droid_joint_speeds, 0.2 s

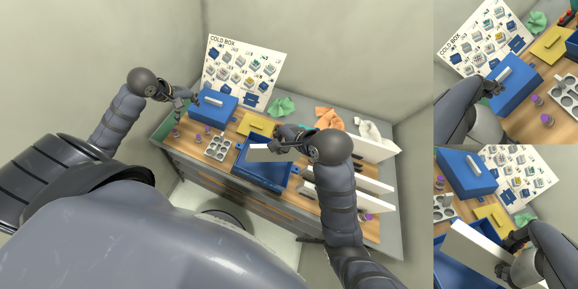R joints 24 13 -36 129 18 -102 20, 435 -41 218, 1 0 -100, 88 47 0, 13, tips 15 31 124, 24 59 125, 6 59 125, -10 42 56, -22 42 51. L joints -2 43 11 134 46 -90 13, 420 318 225, 0 0 -100, -98 17 0, 96, tips 15 12 123, 21 -106 124, 4 -106 125, -13 -107 122, -28 -104 102. Torso joints 809. Base. Camera 109 31 684, 44 23 -87, 45 -89 0

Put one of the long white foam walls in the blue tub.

[-0.02, -0.01, -0.23, -0.01, -0.09, 0.09, 0.07, 1.00, 0.000, 0.000, 0.000, 0.000, 0.000, 0.000, 0.000, 0.000, 0.000, 0.000, 0.000, 0.000, 0.000, 0.000, 0.000, -0.01, 0.00, 0.01, 0.00, 0.00, 0.00, 0.00, 0.00, 0.000, 0.000, 0.000, 0.000, 0.000, 0.000, 0.000, 0.000, 0.000, 0.000, 0.000, 0.000, 0.000, 0.000, 0.000, 0.000, 0.000, 0.000, 0.00]
